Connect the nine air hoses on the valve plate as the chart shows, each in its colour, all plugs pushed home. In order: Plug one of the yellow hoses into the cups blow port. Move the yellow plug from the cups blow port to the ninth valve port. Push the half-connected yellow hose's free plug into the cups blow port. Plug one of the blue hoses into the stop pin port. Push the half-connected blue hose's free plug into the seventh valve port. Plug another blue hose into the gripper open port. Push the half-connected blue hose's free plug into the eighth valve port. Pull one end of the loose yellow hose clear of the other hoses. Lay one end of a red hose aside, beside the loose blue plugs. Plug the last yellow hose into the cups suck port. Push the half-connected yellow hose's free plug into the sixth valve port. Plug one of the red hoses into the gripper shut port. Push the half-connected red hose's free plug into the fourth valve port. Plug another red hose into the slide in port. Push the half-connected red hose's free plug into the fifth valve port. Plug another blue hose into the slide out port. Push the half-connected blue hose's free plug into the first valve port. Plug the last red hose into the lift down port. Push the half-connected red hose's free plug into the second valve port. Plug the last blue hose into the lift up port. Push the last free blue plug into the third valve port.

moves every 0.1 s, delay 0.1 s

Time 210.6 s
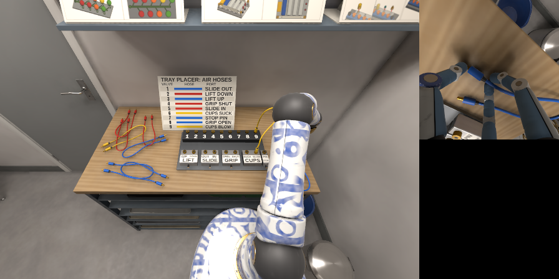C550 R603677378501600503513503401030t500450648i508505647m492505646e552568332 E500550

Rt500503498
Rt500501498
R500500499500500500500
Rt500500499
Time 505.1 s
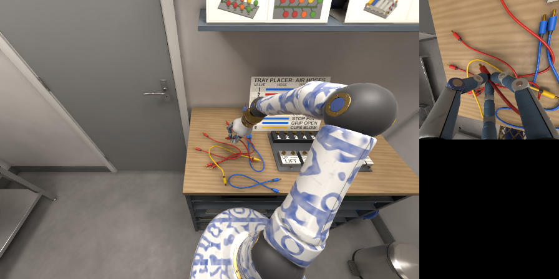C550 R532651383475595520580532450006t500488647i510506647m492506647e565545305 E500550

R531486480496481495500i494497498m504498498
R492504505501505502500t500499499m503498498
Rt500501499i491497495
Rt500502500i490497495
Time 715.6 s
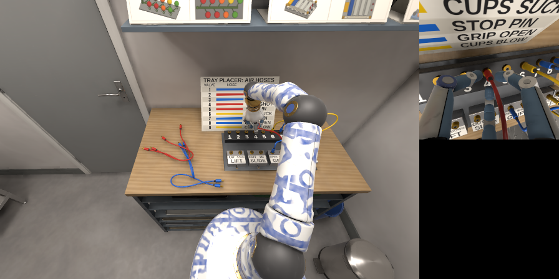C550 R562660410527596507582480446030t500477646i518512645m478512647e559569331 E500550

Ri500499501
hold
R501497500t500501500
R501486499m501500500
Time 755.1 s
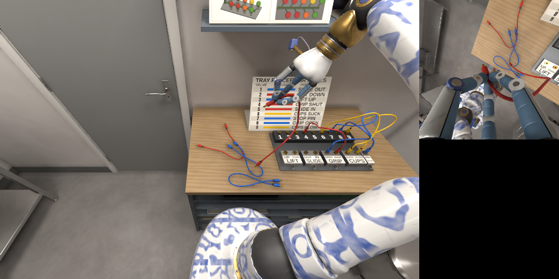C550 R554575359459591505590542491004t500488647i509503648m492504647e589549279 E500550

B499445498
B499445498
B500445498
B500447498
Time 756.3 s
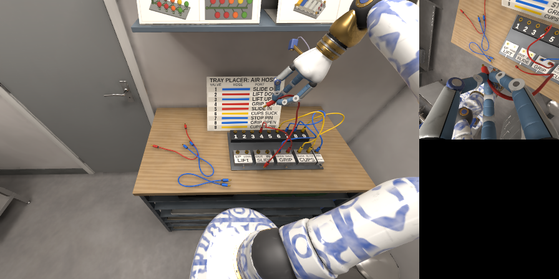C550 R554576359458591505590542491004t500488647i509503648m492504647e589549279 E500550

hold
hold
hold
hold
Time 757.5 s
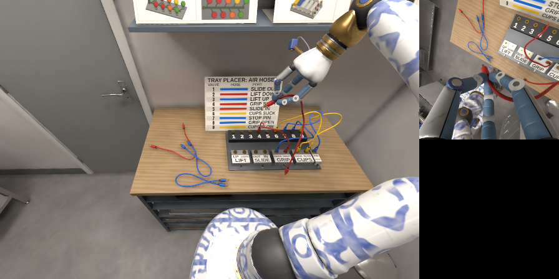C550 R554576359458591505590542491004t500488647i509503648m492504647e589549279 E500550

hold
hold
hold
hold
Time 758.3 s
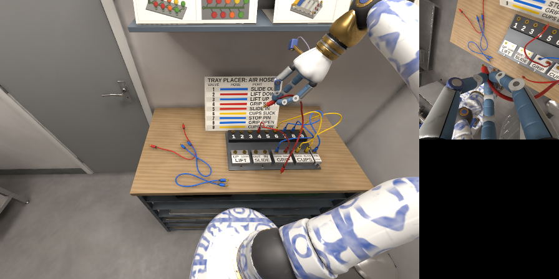C550 R554576359458591505590542491004t500488647i509503648m492504647e589549279 E500550

hold
hold
hold
hold
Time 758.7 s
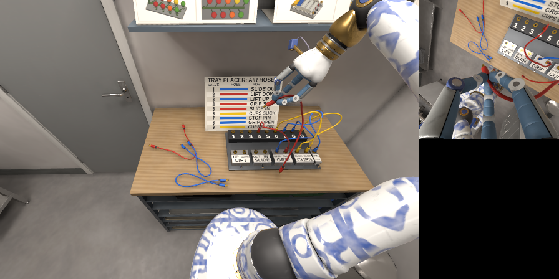C550 R554576359458591505590542491004t500488647i509503648m492504647e589549279 E500550

hold
hold
hold
hold
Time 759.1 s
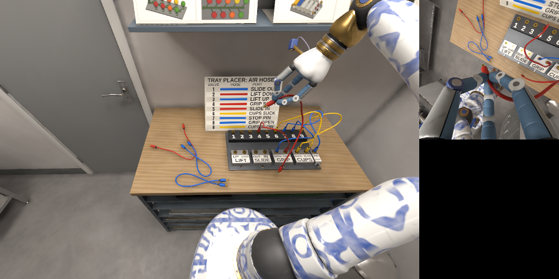C550 R554576359458591505590542491004t500488647i509503648m492504647e589549279 E500550

hold
hold
hold
hold
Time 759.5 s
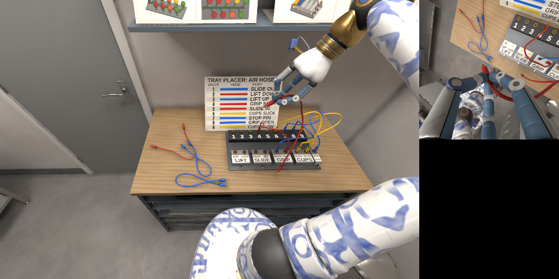C550 R554576359458591505590542491004t500488647i509503648m492504647e589549279 E500550

hold
hold
hold
hold
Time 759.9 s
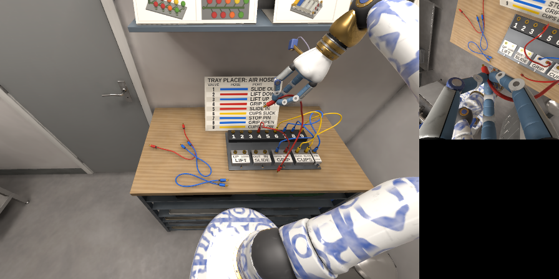C550 R554576359458591505590542491004t500488647i509503648m492504647e589549279 E500550

hold
hold
R496512499500500499500
R493526498500500497500
R492533498500500496500
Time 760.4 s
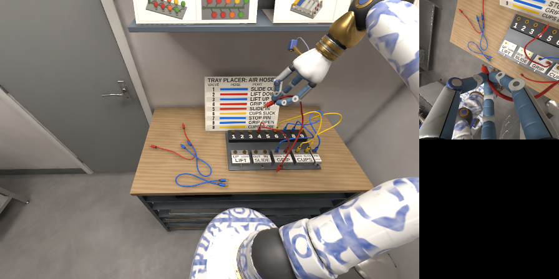C550 R553579358459591505591541491004t500488647i509503648m492504647e589549278 E500550

R493534498500500495500e503501495
R494534499499501494500e501501497
R495534500499502493500e498498499
R495532500499502491500e493494500
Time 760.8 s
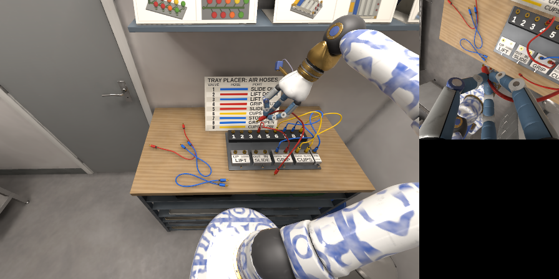C550 R550594358467594504594534490004t500488647i509503648m492504647e590548276 E500550

R495532499499502490500e490492501
R496532500499503489500e488492503
R497531501499503488500e486491506
R498532502499503487500e484491510
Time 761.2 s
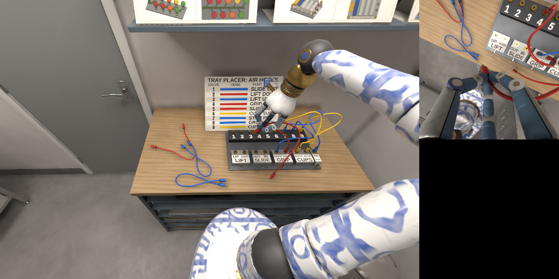C550 R548608358481598503597519486004t500489647i509503649m491502647e585545278 E500550

R498534502498503487500
R499534502498502487500
R500532502498502486500
R501532503498503485500e482498523
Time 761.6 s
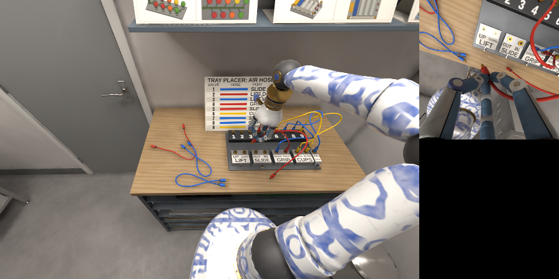C550 R548622359500600499598500483003t500491646i509505649m491497646e577542285 E500550

R501532505498503485500e484502527
R501527505498502488500e487503524
R500518502499501491500e490503517
R500509500500501495500t500499501i498500498m502507500
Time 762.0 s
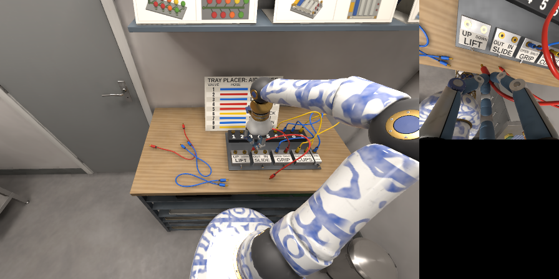C550 R549635360519598495596481480003t500491646i509505649m491497646e572544295 E500550

Ri499501498
hold
Ri497499498
R499499500t500498501m505502499
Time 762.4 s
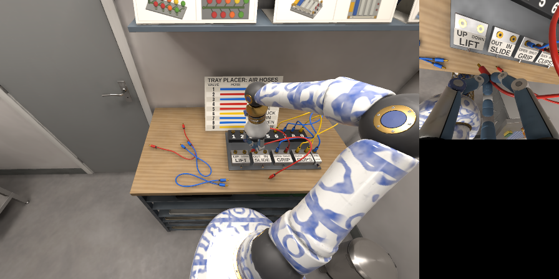C550 R550636360521598495595478479005t500491646i510507648m491503647e572544296 E500550

Ri496497498m507503499
Rt500497501m509503498
Ri493494497m510503498
Rt500499500i493494496m510503497
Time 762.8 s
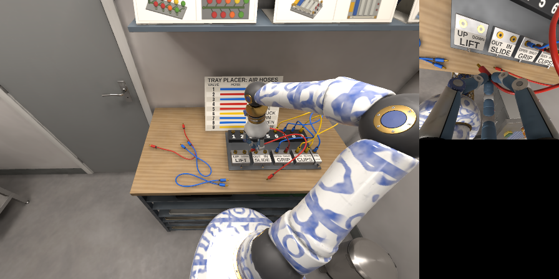C550 R549636360521598495595478479006t500489647i511507648m493504647e572544296 E500550

hold
hold
R510513505499500492500
R521526510497500485500
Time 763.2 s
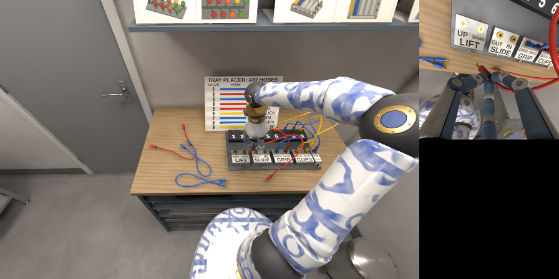C550 R550636360522597495595477479006t500488647i512506649m494504647e571544298 E500550

R528529516497501484500e498518533
R531523519498501488500e503520528
R533516523499500492500e507519521
R532511527e509518517
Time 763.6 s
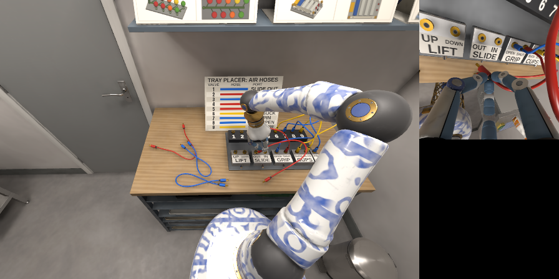C550 R562647367540591491589459479006t500488647i512506648m494504647e572553310 E500550

R526507524e508515512
R519505518501500499500
R510502510
R504500504
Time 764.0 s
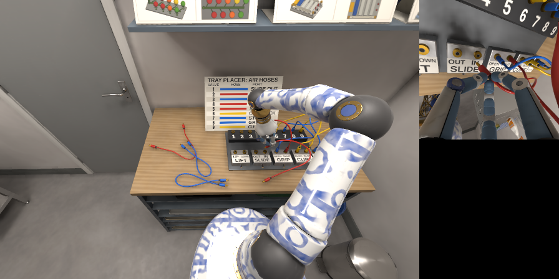C550 R572649376542590491588457479006t500488647i512506648m494504647e574558314 E500550

hold
hold
R500509499
R501517498
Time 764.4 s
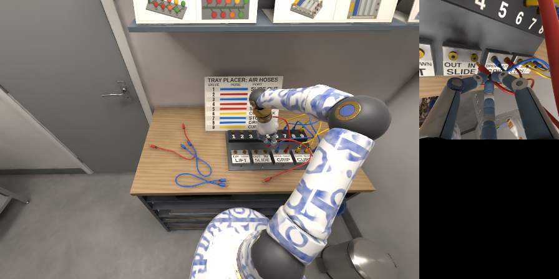C550 R572650377543590491588456479006t500488647i512506649m494504647e574558314 E500550

R501514499
hold
hold
hold
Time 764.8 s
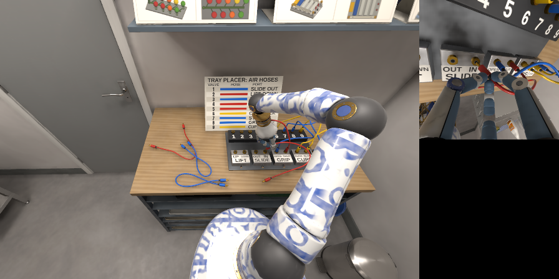C550 R573654376543590491588456479006t500488647i512506649m494504647e575559315 E500550

hold
R500500499
R500502498
R501503498
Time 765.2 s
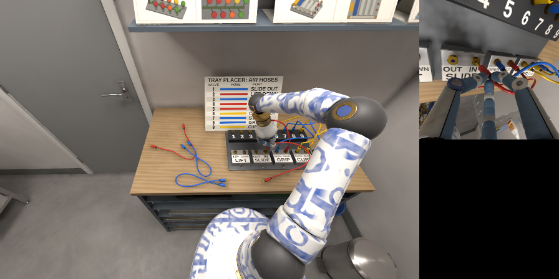C550 R573654376543590491588456479006t500488647i512506649m494504647e575559315 E500550

R501504498
R501504497
R501504497
R502504497
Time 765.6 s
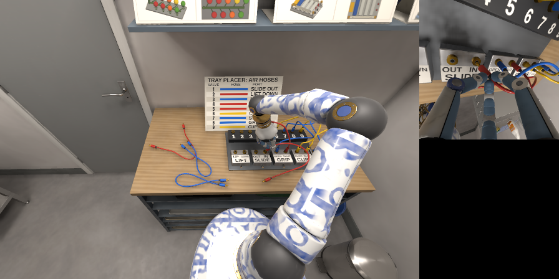C550 R573656375543590491588456479006t500488647i512506649m494504647e575559315 E500550

R502504497
R501503497t500503499i493497497m499500499
R501502498t500505499i491496496m496501500
Rt500507498i490496495m495501500
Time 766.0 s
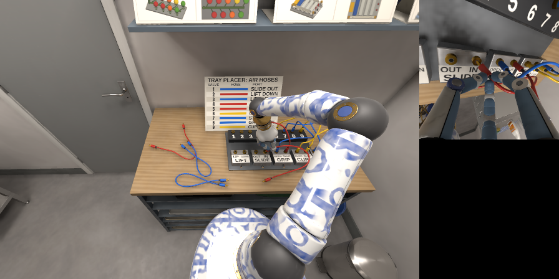C550 R573658374543590492588456479006t500489647i511506648m492504648e575559315 E500550

R501501500t500504499i492497496m499500499
Rt500499500i499499500m502499500
Ri501499500
Ri501499501m503499500
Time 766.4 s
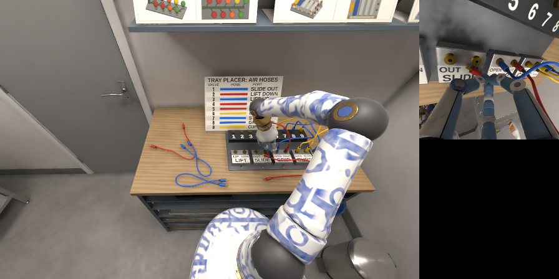C550 R574658374543590491588456479001t500491646i506504646m491505647e575559315 E500550

Rt500499500i501500500
hold
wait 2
R500500500
R500502501
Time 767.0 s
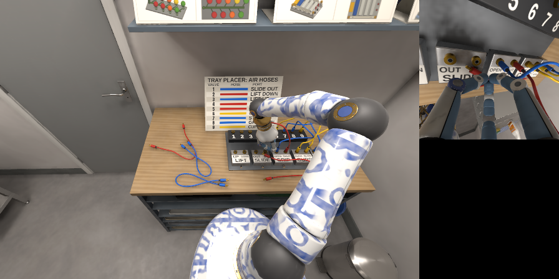C550 R574658374543590491588456479002t500490647i507504647m492504647e575559315 E500550

hold
hold
hold
hold
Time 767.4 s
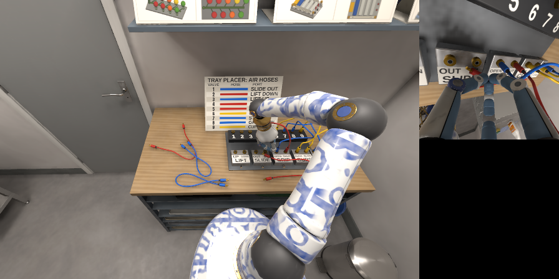C550 R574659374543590491588456479002t500490647i507504647m492504647e575560315 E500550

R495487494500499502500t500497500i504502500m497503499
R488475487500498505500t500492500i509505500m492505499
R481474479501496508500t500487500i512507500m488507500
R476481475501494511500t500490500e504479469
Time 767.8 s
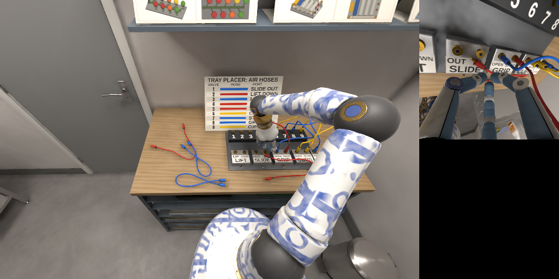C550 R569651370537593494591462482016t500483647i514508646m487508646e575553308 E500550

R479490470500491514500e510483466
R485498467499488515500m497502500e514488464
R493506468500486515500e519494465
R499512472500485514500
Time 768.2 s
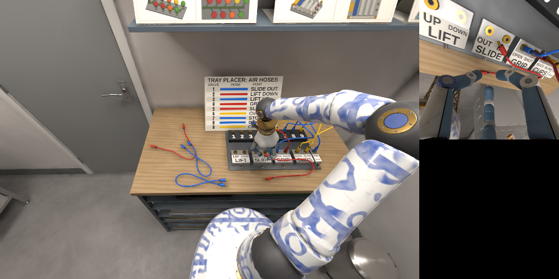C550 R562650357520598499598480498029t500477647i519511646m480511647e580547293 E500550

R502511477500487512500
R501508484500491509500
R500504491500495505500
hold
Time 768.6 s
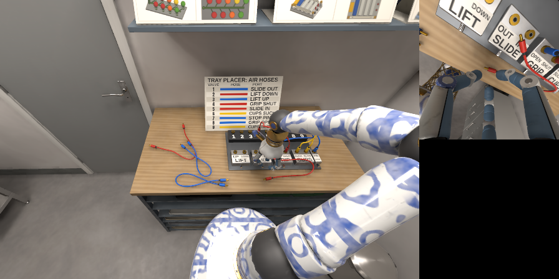C550 R561654350507600502599493512030t500477647i520511646m480512647e586548285 E500550

hold
hold
R514511491499497502500
R528521482499494505500e525515482
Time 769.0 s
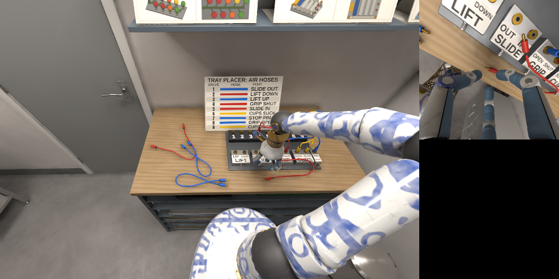C550 R564655348506600501599494514030t500477647i520511646m480512647e588549284 E500550

R535525476499493506500e531519476
R532523477499494506500e527518477
R519514486e515512485
R506505495500498501500e505505494
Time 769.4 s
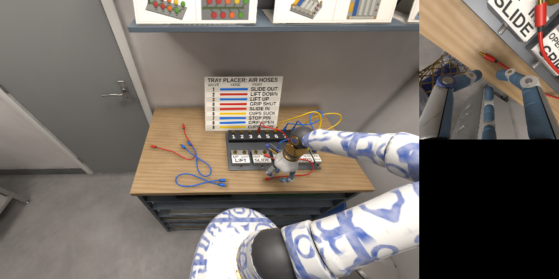C550 R575665340498600500598502522030t500477647i520511646m480512647e598556276 E500550

hold
hold
Rt500488500i495497500m505497500
Rt500478500
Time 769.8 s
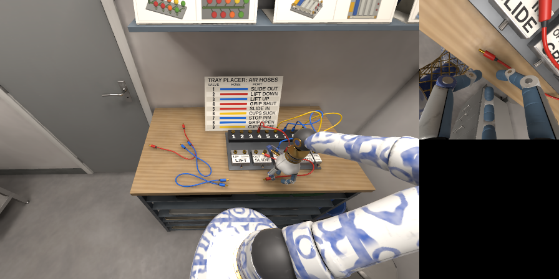C550 R575665340498600500597502523030t500475647i519511647m481511647e598556275 E500550

Rt500478500
Rt500484500i498499500
hold
hold
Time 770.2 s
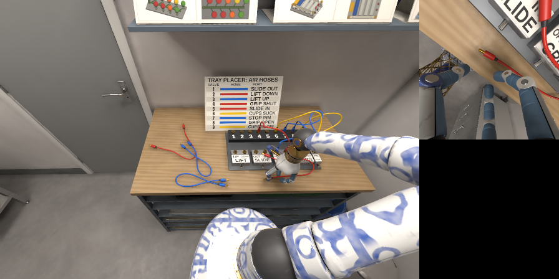C550 R575665340498600500597502523039t500452647i515509647m485509647e598556275 E500550

hold
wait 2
R502507510
R503514518
R501520517
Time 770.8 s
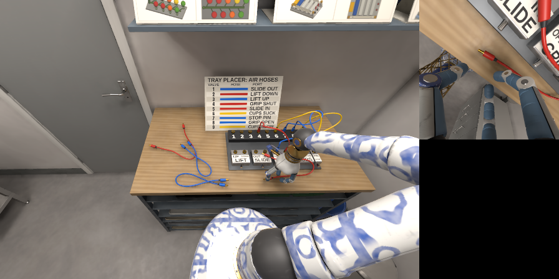C550 R576666343498600500597502523039t500451647i515509647m485509647e600559280 E500550

R500521510
R499514504
R500505501
hold
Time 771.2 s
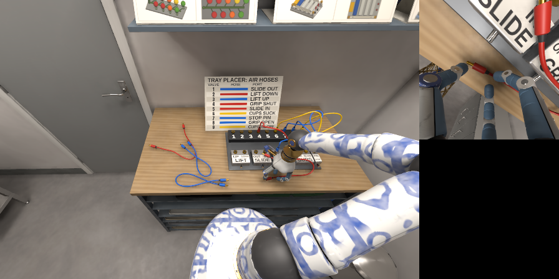C550 R576674346498600500597502523039t500451647i515509647m485509647e601562285 E500550

hold
R500503501
R500510502
R500512502501499500500
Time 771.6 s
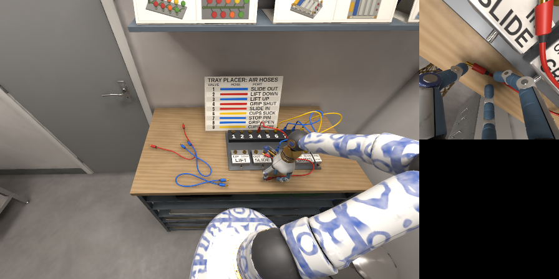C550 R576674346498600500597502523039t500451647i515509647m485509647e601563286 E500550

R500509500
R500505499
R500502500
hold
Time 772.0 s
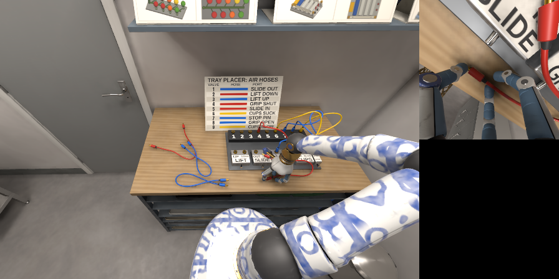C550 R576678347497600501597502523040t500451647i515509647m485509647e602564287 E500550

R501500500
hold
hold
R500501500t500501500
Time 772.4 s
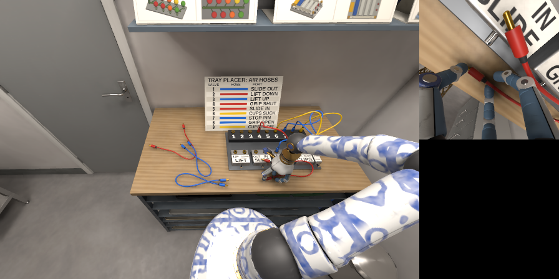C550 R576677347497600501597502523040t500451647i515509647m485509647e601564287 E500550

Rt500501499
Rt500502499
Ri497498500m503498500
Rt500501500
